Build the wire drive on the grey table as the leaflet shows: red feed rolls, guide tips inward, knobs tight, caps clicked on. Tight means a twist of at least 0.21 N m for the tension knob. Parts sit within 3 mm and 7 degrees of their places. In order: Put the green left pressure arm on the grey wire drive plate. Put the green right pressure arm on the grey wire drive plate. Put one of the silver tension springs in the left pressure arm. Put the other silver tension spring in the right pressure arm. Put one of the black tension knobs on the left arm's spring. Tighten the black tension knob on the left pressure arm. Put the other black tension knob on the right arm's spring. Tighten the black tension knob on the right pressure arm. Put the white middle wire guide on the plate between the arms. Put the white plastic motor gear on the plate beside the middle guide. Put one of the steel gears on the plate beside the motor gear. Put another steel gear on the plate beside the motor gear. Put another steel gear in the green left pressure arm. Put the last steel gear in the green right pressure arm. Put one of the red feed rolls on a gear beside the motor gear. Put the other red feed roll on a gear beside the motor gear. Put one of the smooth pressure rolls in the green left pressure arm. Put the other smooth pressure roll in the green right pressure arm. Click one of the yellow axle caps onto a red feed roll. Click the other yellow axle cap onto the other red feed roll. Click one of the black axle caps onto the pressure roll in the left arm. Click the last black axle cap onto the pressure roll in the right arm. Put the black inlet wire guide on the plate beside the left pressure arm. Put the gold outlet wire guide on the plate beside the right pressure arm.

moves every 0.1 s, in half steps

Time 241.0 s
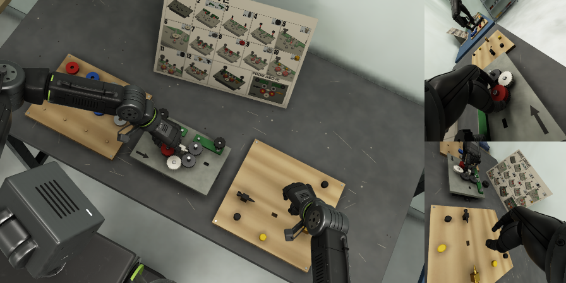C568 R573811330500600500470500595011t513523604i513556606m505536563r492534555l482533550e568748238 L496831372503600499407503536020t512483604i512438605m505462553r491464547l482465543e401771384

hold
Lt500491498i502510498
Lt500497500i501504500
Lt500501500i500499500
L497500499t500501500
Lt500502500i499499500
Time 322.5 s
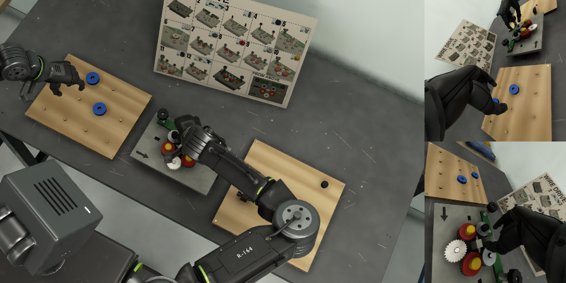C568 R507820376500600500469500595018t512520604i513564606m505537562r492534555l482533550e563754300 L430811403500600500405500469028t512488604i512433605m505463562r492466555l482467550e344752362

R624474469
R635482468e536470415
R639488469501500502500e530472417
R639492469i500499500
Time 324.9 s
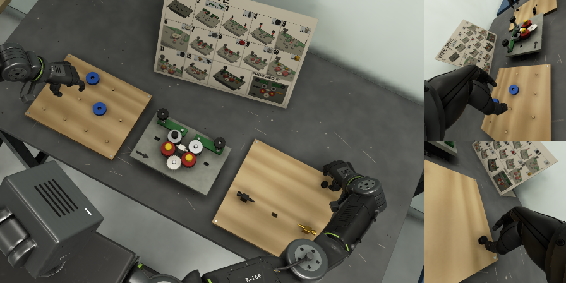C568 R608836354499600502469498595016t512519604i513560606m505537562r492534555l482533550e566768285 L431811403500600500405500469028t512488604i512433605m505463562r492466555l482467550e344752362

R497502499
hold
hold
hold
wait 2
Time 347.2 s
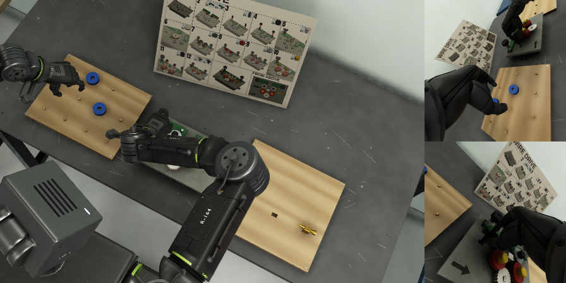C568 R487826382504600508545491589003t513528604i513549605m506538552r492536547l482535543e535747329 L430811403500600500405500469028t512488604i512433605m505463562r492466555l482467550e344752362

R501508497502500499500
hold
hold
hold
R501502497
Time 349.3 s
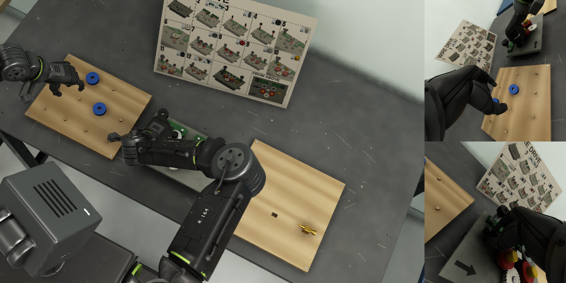C568 R488832382504600507546492588003t513528604i513549605m506538552r492536547l482535543e534750330 L430811403500600500405500469028t512488604i512433605m505463562r492466555l482467550e344753362

hold
hold
Rt502514496i502488496
Rt501506498i501494498e503512497
Rt500499500i500500499
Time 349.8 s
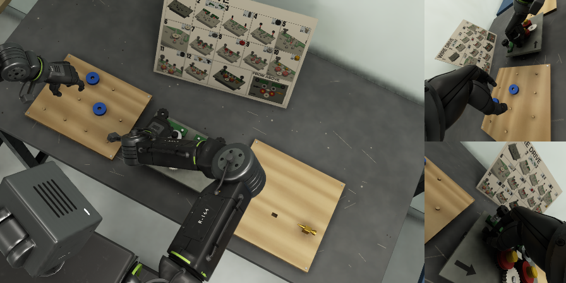C568 R488832382504600507546492588004t513527604i513550605m506538552r492536547l482535543e534751330 L430811403500600500405500469028t512488604i512433605m505463562r492466555l482467550e344752362

Ri500501500
Rt500499500i500502500
Rt500498500i500502500
Rt500497500i499503500
hold
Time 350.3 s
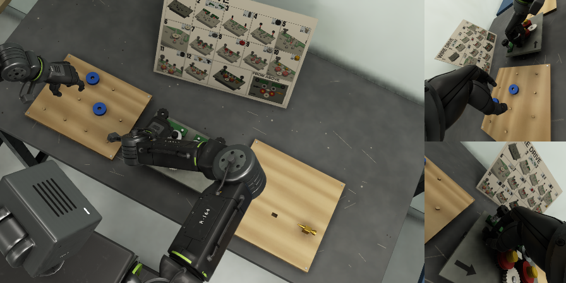C568 R488832382504600507546492588008t513524604i513553605m506538552r492536547l482535543e534752329 L430811403500600500405500469028t512488604i512433605m505463562r492466555l482467550e344752362

Ri500502500m500499504r500500503l500500502
R501486497m500499503r500499503l500499503
R501468497i500502500m500499506r500498506l501498505
R519450486t500498500i500503500m500500503r500499504l500499503e524464488
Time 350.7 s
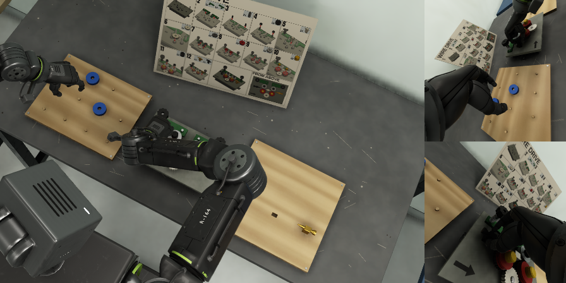C568 R488830382504600507546492588010t513523604i513555605m506537556r492534551l482533546e535751329 L430811403500600500405500469028t512488604i512433605m505463562r492466555l482467550e344752362

R543440472l500500502e543450472
R573444454m499500502r500500502l500500501e567444452
R596456440l500500501e583452432
R609468432l500500501e589460417
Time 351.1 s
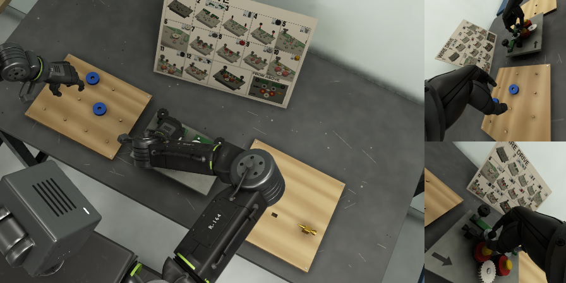C568 R495822378504600508546491588013t513522604i513558605m505537559r492534554l482533548e544742322 L430811403500600500405500469028t512488604i512433605m505463562r492466555l482467550e344752362

R614478430m500500502r500500501l500500501e591472404
R614484430l501500501e583476398
R616490430m500500502e581482386
R614492428e579500372
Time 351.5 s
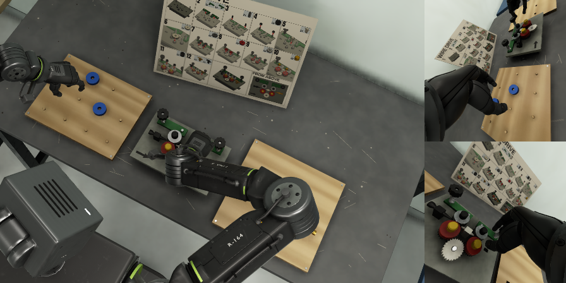C568 R516818366504600508546491588013t513521604i513558605m505536561r492534555l482533550e559738306 L430811403500600500405500469028t512488604i512433605m505463562r492466555l482467550e344752362

R614494428e576528354
R614496428e568546338
R616498428e553550330
R618500427e535542332
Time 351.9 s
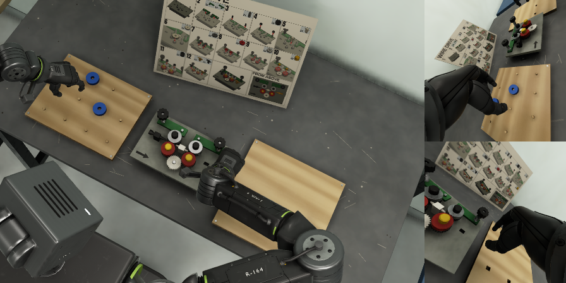C568 R535818355504600508546492588013t513521604i513558605m505536562r492534555l482533550e570744280 L430811403500600500405500469028t512488604i512433605m505463562r492466555l482467550e344752362

R618500427
R616502430
R614504430
R612506431
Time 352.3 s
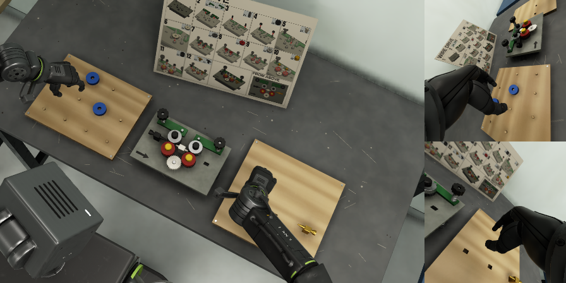C568 R554818343504600507546492589013t513521604i513558605m505536562r492534555l482533550e572748255 L430811403500600500405500469028t512488604i512433605m505463562r492466555l482467550e344752362

R614510430
R612512431
R610516432
R603520436
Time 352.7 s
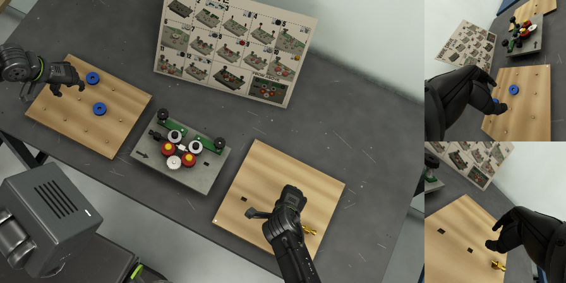C568 R571820333504600507546492589013t513521604i513558605m505536562r492534555l482533550e568750238 L431811403500600500405500469028t512488604i512433605m505463562r492466555l482467550e344752362

R595526441
R580530449
R566534458
R549538468
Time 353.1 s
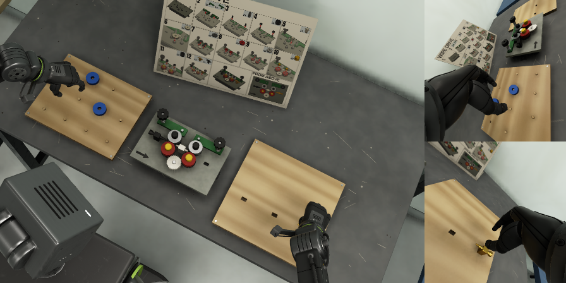C568 R587825323503600508546492588013t513521604i513558605m505536562r492534555l482533550e566751232 L431811403500600500405500469028t512488604i512433605m505463562r492466555l482467550e344752362

R533540479
R519538488
R508532493
R503522495
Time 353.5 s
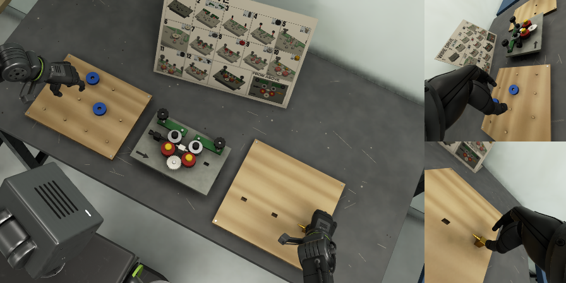C568 R592832321504600507546492588013t513521604i513558605m505536562r492534555l482533550e567751234 L431811403500600500405500469028t512488604i512433605m505463562r492466555l482467550e344752362

R499512498
R497506499
hold
hold
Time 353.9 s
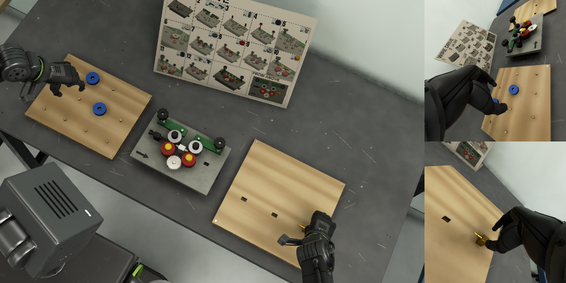C568 R592833321504600507546492588013t513521604i513558605m505536562r492534555l482533550e567752235 L431811403500600500405500469028t512488604i512433605m505463562r492466555l482467550e344752362

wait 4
R497498499
hold
hold
R500508500
R501520502
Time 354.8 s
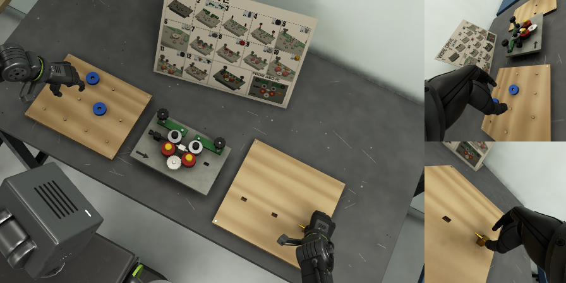C568 R592834321504600507546492588013t513521604i513558605m505536562r492534555l482533550e567752235 L431811403500600500405500469028t512488604i512433605m505463562r492466555l482467550e344752362

R499530503
R498536501
R497530499
R497522499502500499500
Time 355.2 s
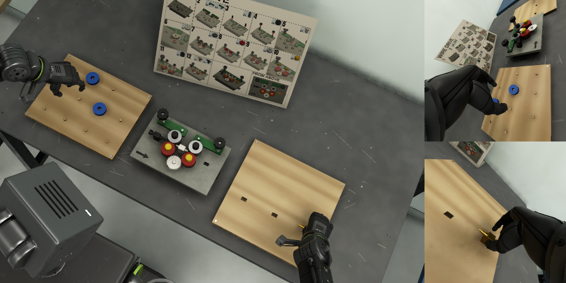C568 R592840321504600507546492588013t513521604i513558605m505536562r492534555l482533550e568752238 L431811403500600500405500469028t512488604i512433605m505463562r492466555l482467550e344752362

R497512499
hold
hold
Rt500502500i500498500
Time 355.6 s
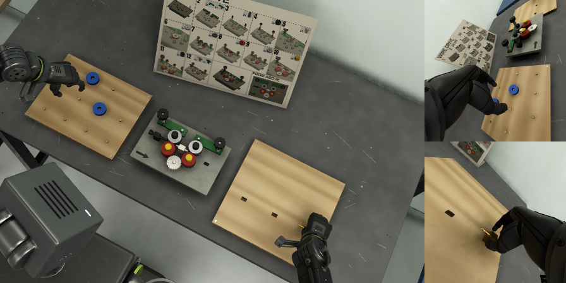C568 R592841321504600508546491588013t513521604i513558605m505536562r492534555l482533550e569753239 L431811403500600500405500469028t512488604i512433605m505463562r492466555l482467550e344752362

R499498498t500505500i500496500
Ri500496500
Rt500504500i500496500
Rt500504500i500495500
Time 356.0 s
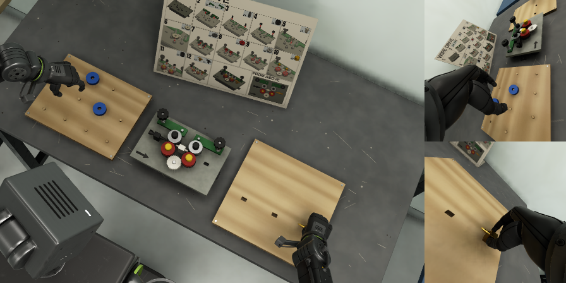C568 R592841321504600508546491588007t513526604i513554605m505536562r492534555l482533550e569753239 L431811403500600500405500469028t512488604i512433605m505463562r492466555l482467550e344752362

Rt500504500
Rt500504500i501495500
Rt500504498i500495498
Rt501510496i502490496m500500498r500500498l500500498
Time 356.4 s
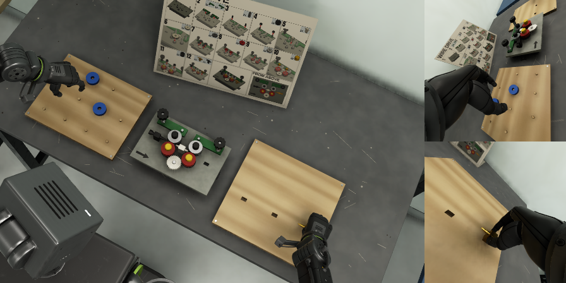C568 R592841321504600508546491588003t513527604i513550605m505536562r492534555l482533550e569753239 L431811403500600500405500469028t512488604i512433605m505463562r492466555l482467550e344752362

Rt501515494i502487494m500500497
Ri502488495r500500497l500500498
Rm500500497l500500498
Rr500500498
Rm500500497r500500498l500500498
